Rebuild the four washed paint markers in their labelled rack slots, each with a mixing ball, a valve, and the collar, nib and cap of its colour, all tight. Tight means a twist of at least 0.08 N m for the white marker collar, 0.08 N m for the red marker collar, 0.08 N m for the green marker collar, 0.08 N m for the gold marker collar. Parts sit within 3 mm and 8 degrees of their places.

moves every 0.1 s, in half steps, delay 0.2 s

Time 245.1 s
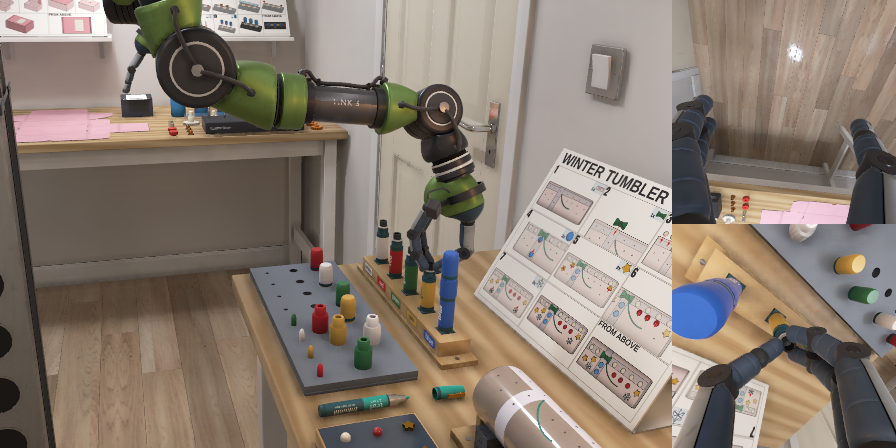C519 R540603504482598511414478546002t500491644i512511646m488510647e454527485 L384568720500600500406500465126t500575645i512426647m488426647e393511639

hold
R497502497
R497500497m500493497
Rt500502499i500498499m500497498
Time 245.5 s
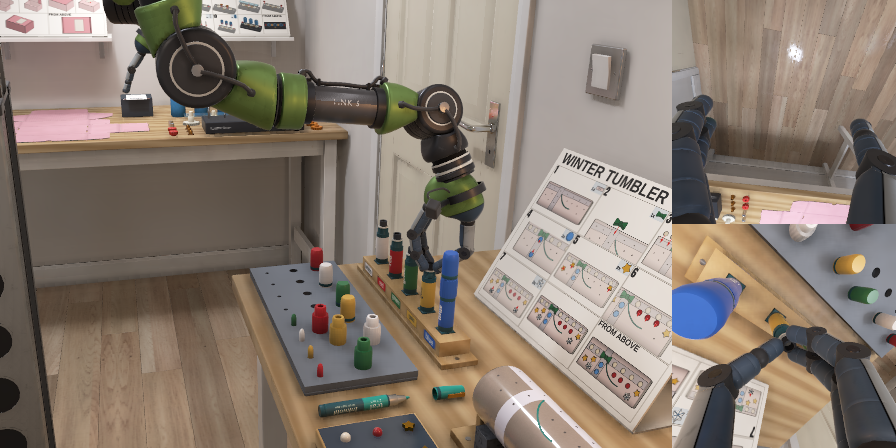C519 R540603504482598511414478546002t500491644i512511646m488510647e454527485 L384568720500600500406500465126t500575645i512426647m488426647e393511639

Rt500495501i500504500m500504500
R499498497t500489501i500508500m500508500
Rt500488501i500508500m500509500
Rt500491501i500508501m500508500
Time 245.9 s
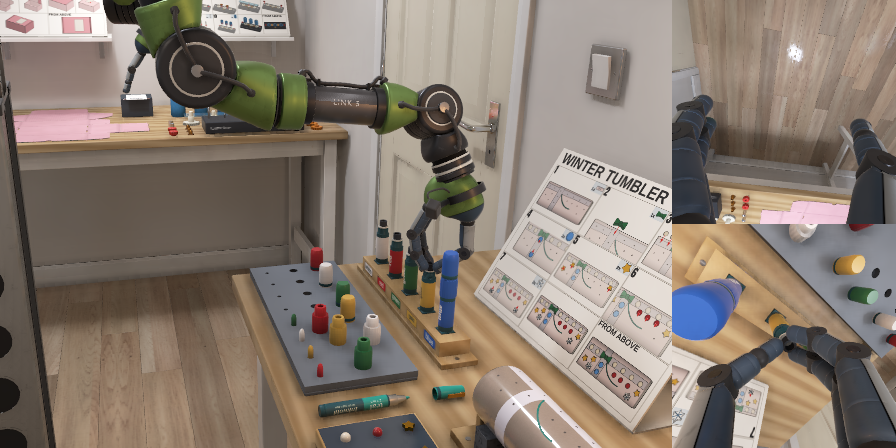C519 R540603504481598511414478546003t500491644i512511646m488511646e453527485 L384568720500600500406500465126t500575645i512426647m488426647e393511639

Rt500497501i500504501m500504500
Ri500501500m500501500
hold
R499500497i500499500m500499500
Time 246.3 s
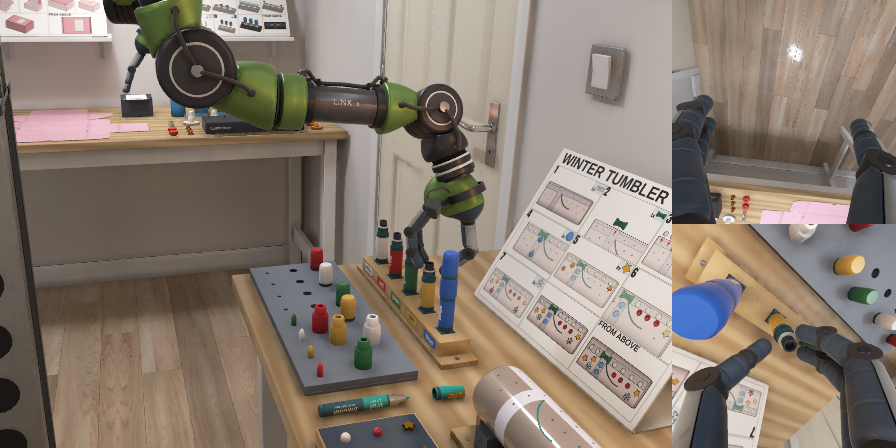C519 R540603504481598511414478546023t500479646i512520647m488520646e453527485 L384568720500600500406500465126t500575645i512426647m488426647e393511639

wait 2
R499490497
R496480498
R496468498
R492462499
R481462494
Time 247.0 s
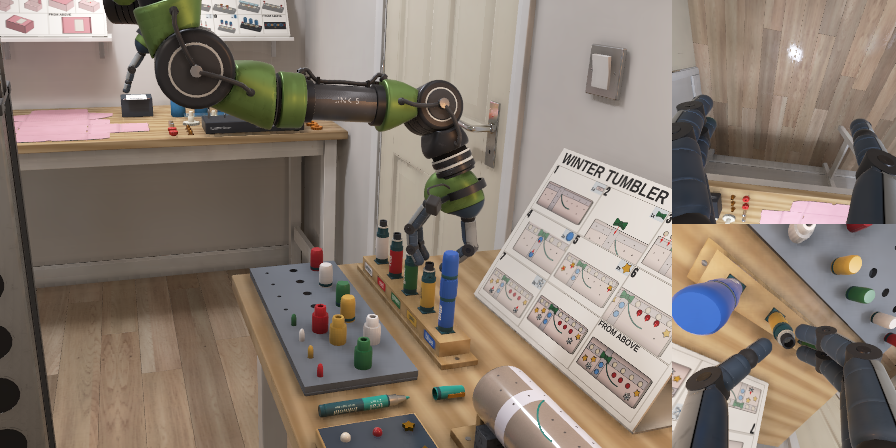C519 R540601504482598511414478546022t500480646i512519647m488519646e453527485 L384568720500600500406500465126t500575645i512426647m488426647e393511639

R465468491500496500500m500501500
R449480487499488497500
R441488486498480495500t500498500i500502500m500502500
R433496484498476490500
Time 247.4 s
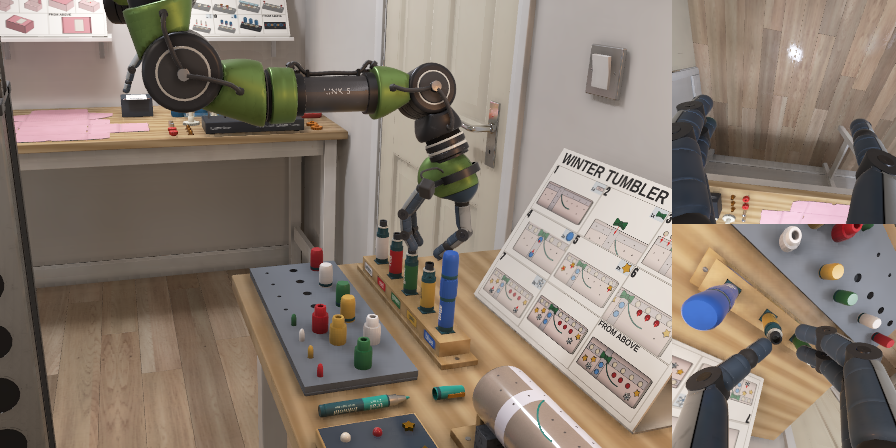C519 R536595503482598511413479545022t500480646i512519647m488519646e449528484 L384568720500600500406500465126t500575645i512426647m488426647e393511639

R428500485498472490500t500497500i500503500m500502500
R425508483498470490500
R425514483498470490500t500498500i500503500m500502500
R426522484498470490500i500502500m500502500
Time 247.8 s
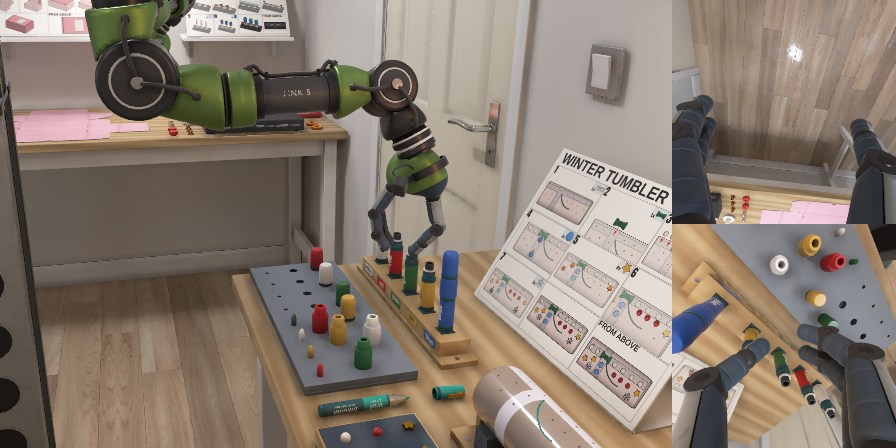C519 R525594501485599507407484532027t500477646i512521647m488521646e435530481 L384568720500600500406500465126t500575645i512426647m488426647e393511639

R428528485498470490500t500498500i500502500m500502500
R429534483498468490500
R430538481498470490500
R432540482498474490500
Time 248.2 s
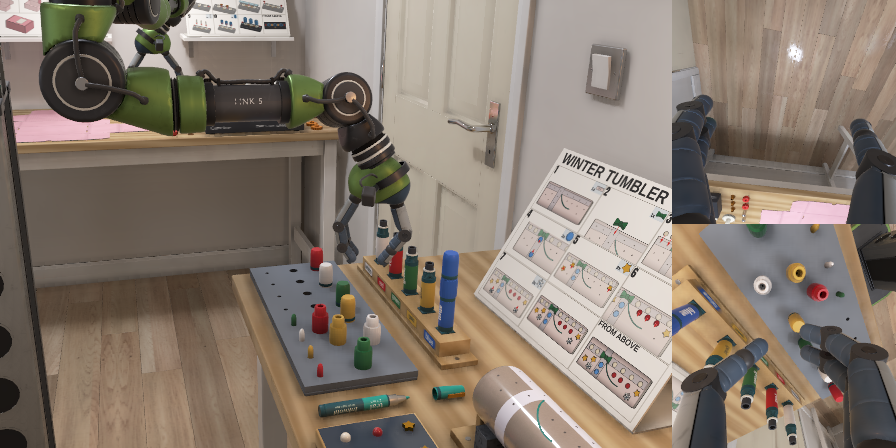C519 R513598498490600503402490515031t500475646i512524647m488523647e420530477 L384568720500600500406500465126t500575645i512426647m488426647e393511639

R437544484499482493500
R447548486500490496500
R461554490
R473556491
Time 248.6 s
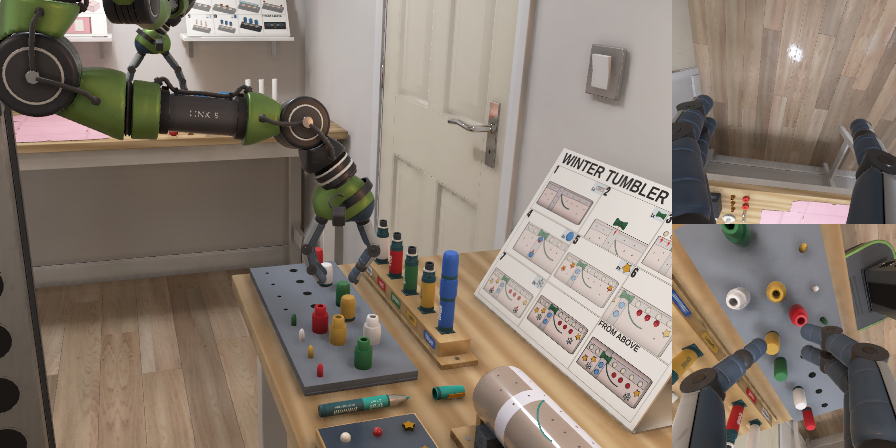C519 R501605495495600500400495500032t500475646i512524647m488524647e407528473 L384568720500600500406500465126t500575645i512426647m488426647e393511640

R485556494
R493550495
R497544497
R496536498
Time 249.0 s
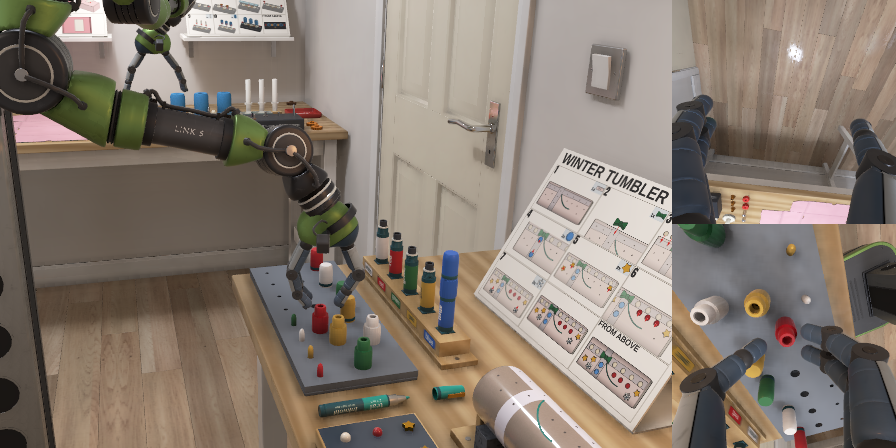C519 R497615494496600500400496499032t500475646i512524647m488524647e404527473 L384568720500600500406500465126t500575645i512426647m488426647e393511640

R496530498
hold
R499508497
hold
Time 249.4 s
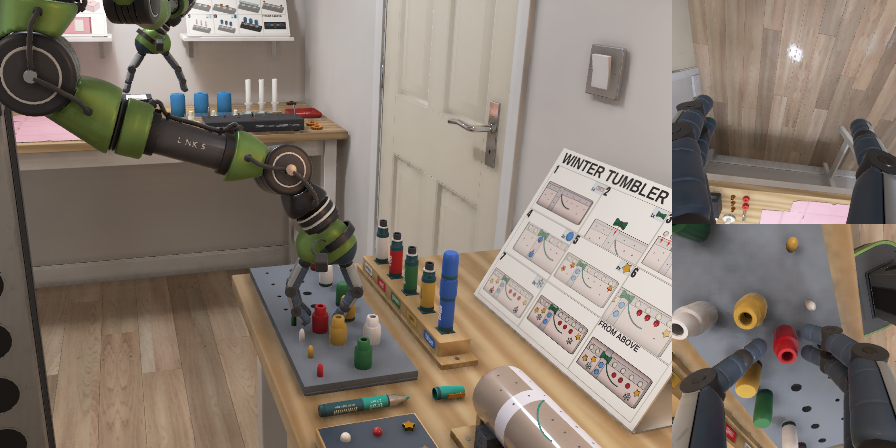C519 R497621494496600500400496499032t500475646i512524647m488524647e406528473 L384568720500600500406500465126t500575645i512426647m488426647e393511640

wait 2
Rt500503499i500498499m500499500
R500500500t500507498i500495499m500495499
Rt500506500i500495500m500495500
Rm500495500
Rt500503501i500496501m500496501
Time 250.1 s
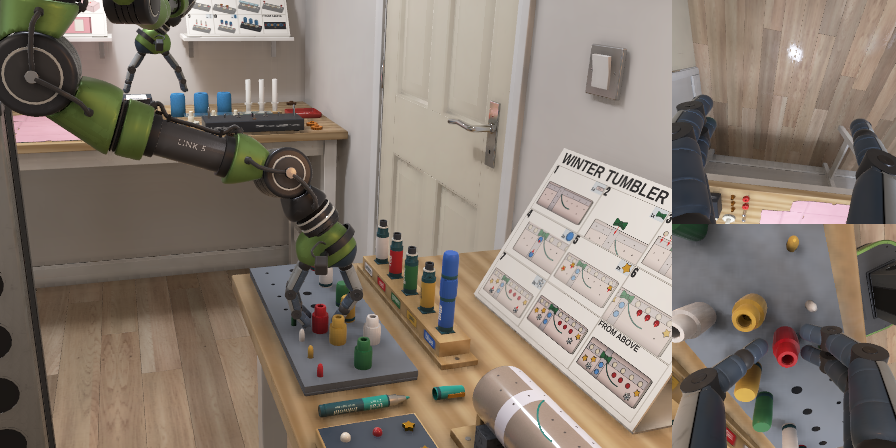C519 R497622494496600500400496499028t500477645i512523646m488523646e407528473 L384568720500600500406500465126t500575645i512426647m488426647e393511640

Rt500501500i500499500m500499500
Rt500506498i500495499m500496499
Rt500510496i500492497m500493497
Rt500513495i500490497m500490497
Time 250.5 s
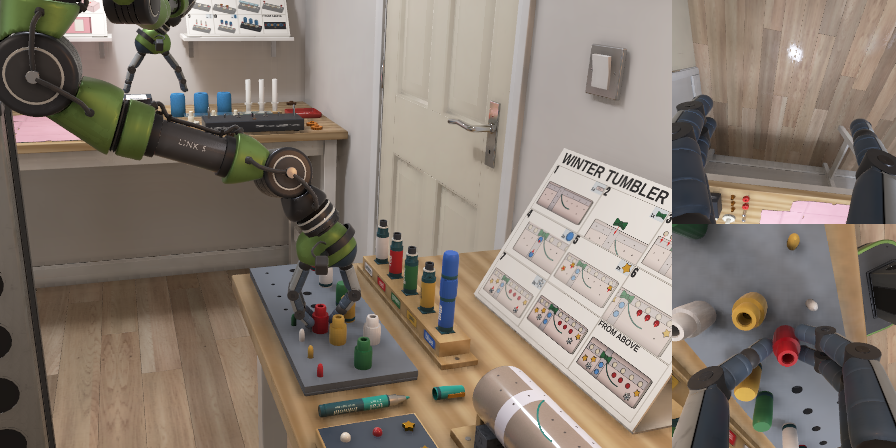C519 R497622495496600500400496499020t500481646i512519647m488518647e407528473 L384568720500600500406500465126t500575645i512426647m488426647e393511640

hold
Ri500490497
Rm500491497
hold
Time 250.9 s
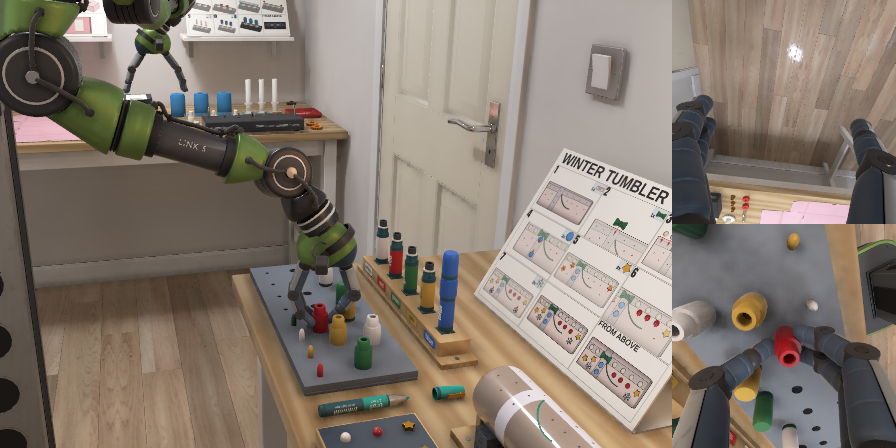C519 R497622495496600500400496499016t500484644i512517646m488517646e407528473 L384568720500600500406500465126t500575645i512426647m488426647e393511640

hold
R501490498
R501478498
R501470498
R499472497
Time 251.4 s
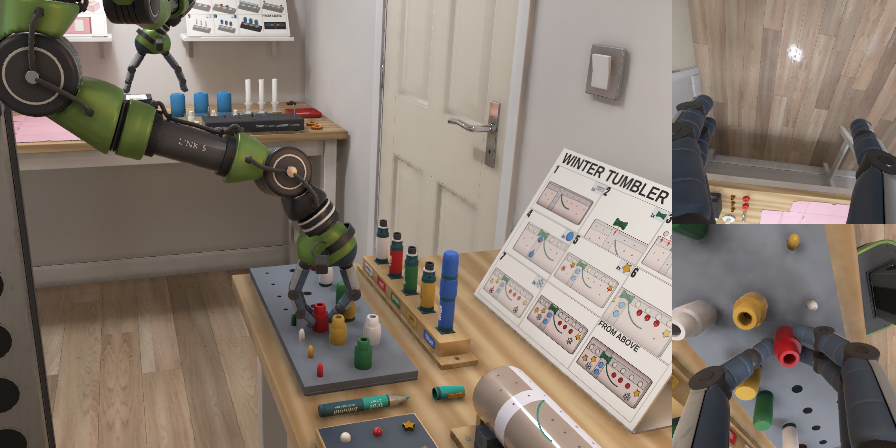C519 R497621495496600500400496499016t500484645i512517646m488517646e407528473 L384568720500600500406500465126t500575645i512426647m488426647e393511640

R499480497
hold
hold
R499500497
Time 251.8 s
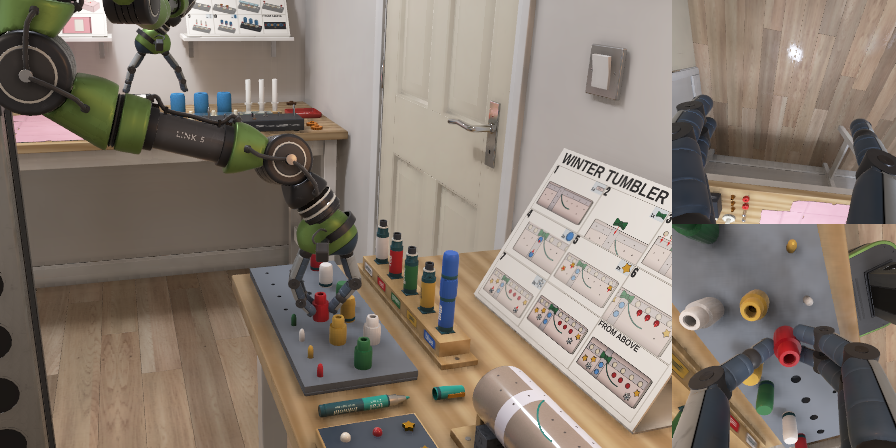C519 R497617495496600500400496499016t500484645i512517646m488517646e405528473 L384568720500600500406500465126t500575645i512426647m488426647e393511640

hold
R499498497
R499490497
R499482497
R499472497
R499464497
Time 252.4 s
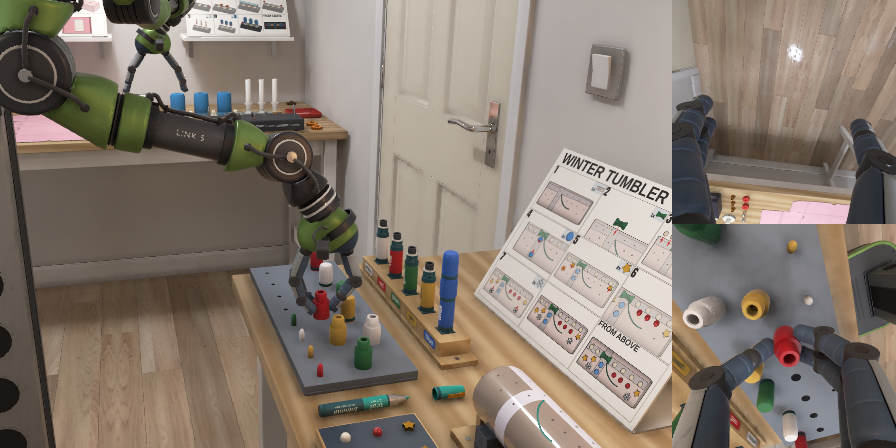C519 R497616495496600500400496499016t500484645i512517646m488517646e405528473 L384568720500600500406500465126t500575645i512426647m488426647e393511640

R499456497
R501450498500498500500
R505446504500496500500
R510444513499492502500
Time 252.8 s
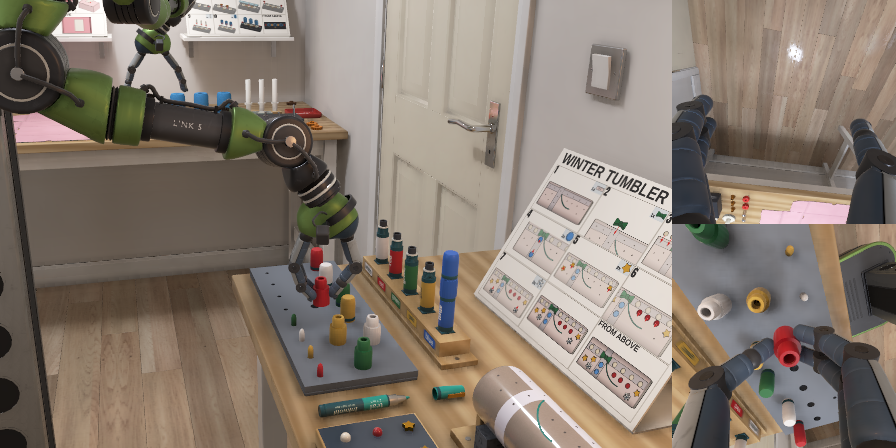C519 R497609495496600500400496499016t500484645i512517646m488517646e403527472 L384568720500600500406500465126t500575645i512426647m488426647e393511640

R519448526499490502500
R528456536499490502500
R537466546501490503500t500510496i500490496
R544470554501488503500
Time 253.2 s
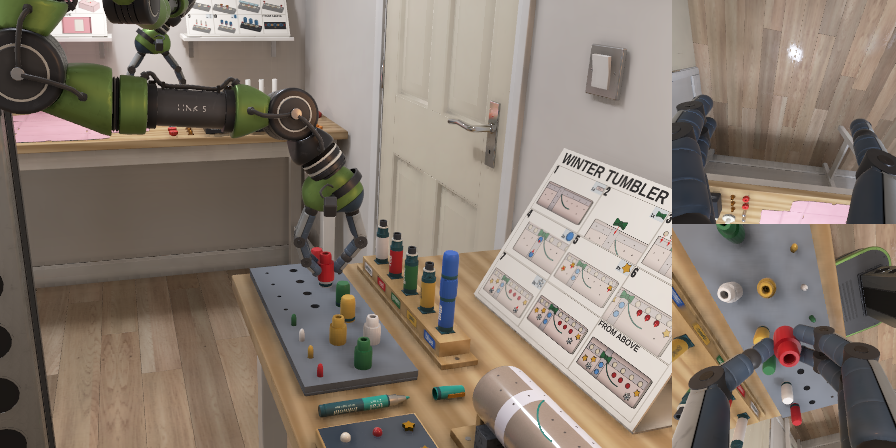C519 R499600498495600499400495495016t500484645i512517646m488517646e403527472 L384568720500600500406500465126t500575645i512426647m488426647e393511640

R545474556501488503500
R547476557501488503500
R547480557502488501500
R547484559500486500500
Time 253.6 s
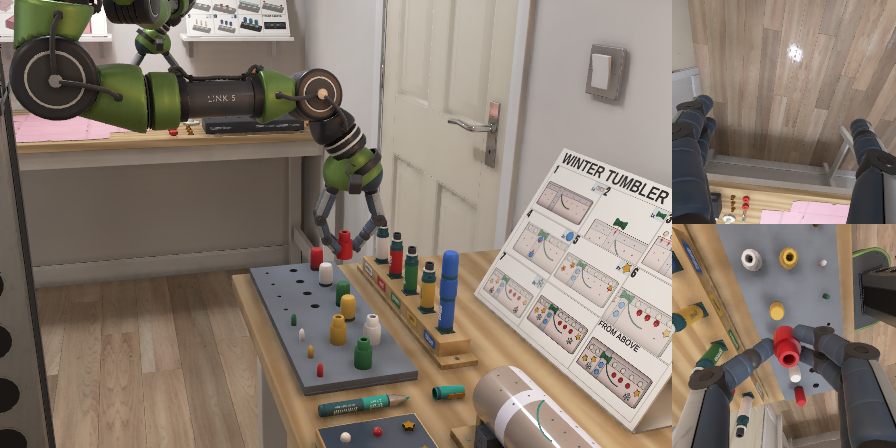C519 R507595507494600499401494488016t500484645i512517646m488517646e412529473 L384568720500600500406500465126t500575645i512426647m488426647e393511640

R545488558500486500500
R544492560499488502500
R544494560501488503500
R542496559501488503500
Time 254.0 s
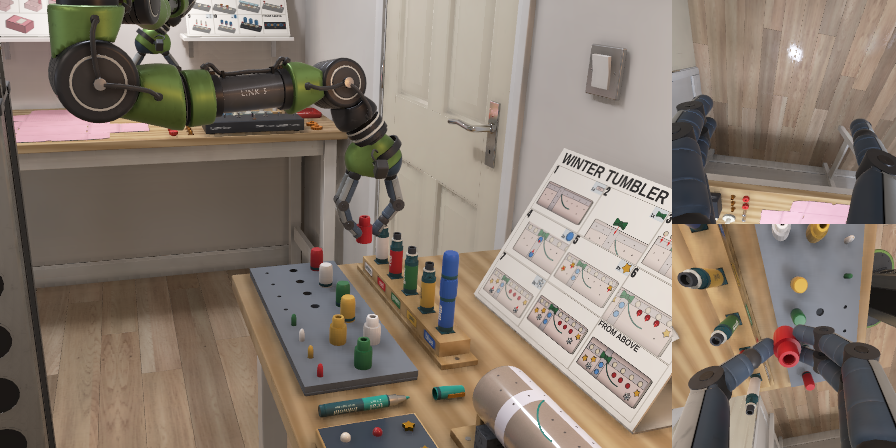C519 R515593518494600498402493480016t500484644i512517646m488517646e423530477 L384568720500600500406500465126t500575645i512426647m488426647e393511640

R539498556502490501500
R537500555502490501500
R535500550
R533500545
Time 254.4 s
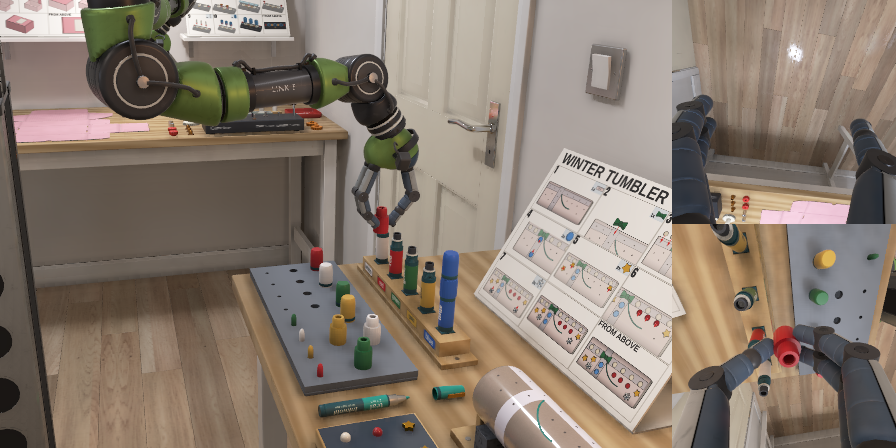C519 R522592528492600498404492474016t500484644i512517646m488517646e433530482 L384568720500600500406500465126t500575645i512426647m488426647e393511639

R530502537
R524506530
R516512520
R509516510
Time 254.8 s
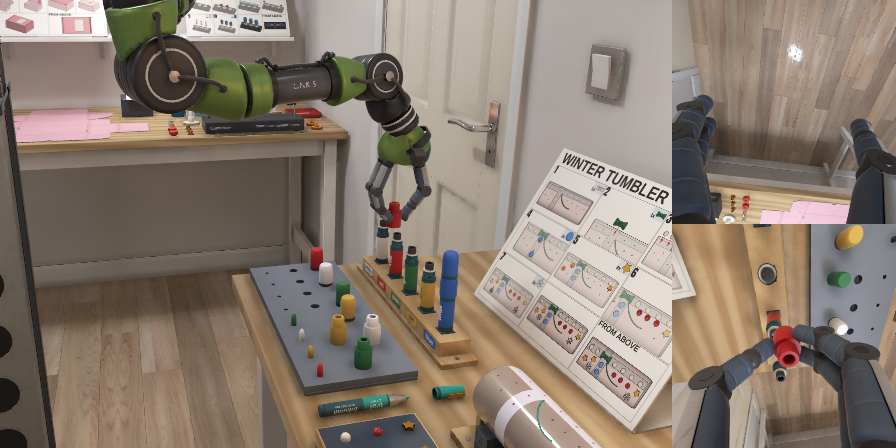C519 R528593536492600498404492472016t500484644i512517646m488517646e441529487 L384568720500600500406500465126t500575645i512426647m488426647e393511639

R502514501
Rt500510497m500490497
R499502497
hold
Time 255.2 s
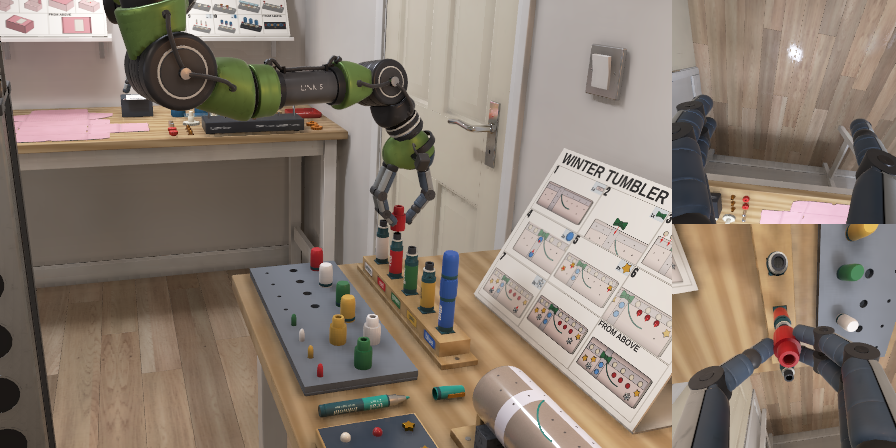C519 R530595539492600498404492472016t500484644i512517646m488517646e444528489 L384568720500600500406500465126t500575645i512426647m488426647e393511639

hold
R499502497501500498500
R499506497t500510497i500492498m500492497
R497510497502500496500
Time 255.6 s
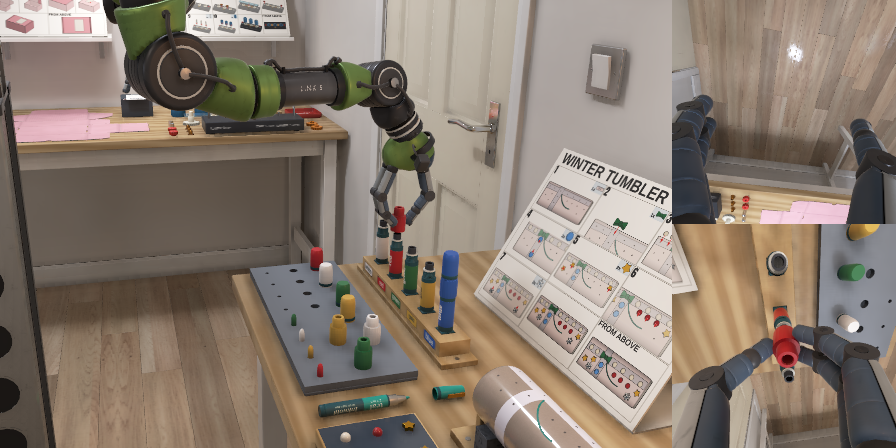C519 R530596539492600498404492472016t500483645i512516646m488516646e444528489 L384568720500600500406500465126t500575645i512426647m488426647e393511639

R497512497t500509497
R498512495503500497500i500493497m500493497
R498512495503500497500t500508497
R498510495t500507498i500494498m500494498
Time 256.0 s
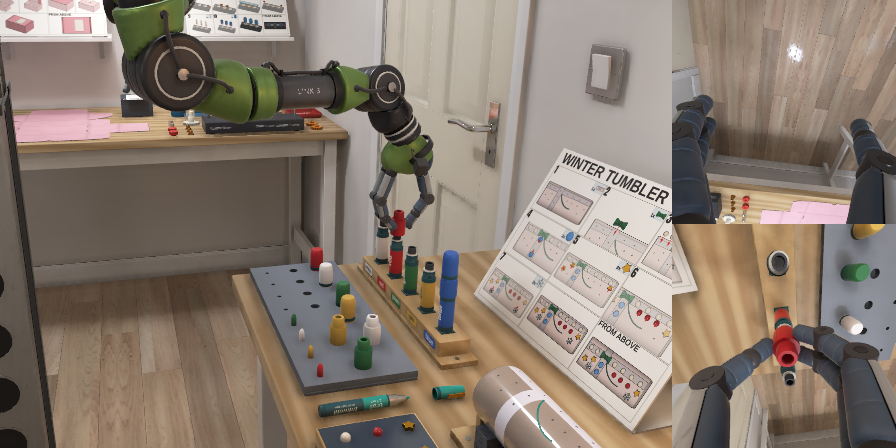C519 R530597538494600499404494472016t500483645i512517646m488516646e444529489 L384568720500600500406500465126t500575645i512426647m488426647e393511639

R500510496
R500508496t500508497i500493498m500493498
R499506497
R499504497
